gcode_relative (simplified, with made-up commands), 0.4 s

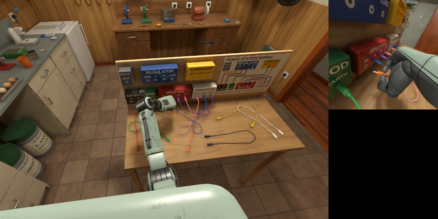R 131 716 105, 6 43 -90, 95 24 18, 0, tips 23 41 128, 25 67 131, 8 54 76, -14 51 68. Base. Head 83 48. Camera 39 79 791, 8 66 -74, 99 -12 0

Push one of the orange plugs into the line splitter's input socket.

G91 G1 X-2.9 Y6.0 Z-2.7 A1.2 B-4.0 C-11.4 S0.0
M100 (thumb) -0.8 -1.5 0.5
M100 (middle) 0.0 0.0 1.3
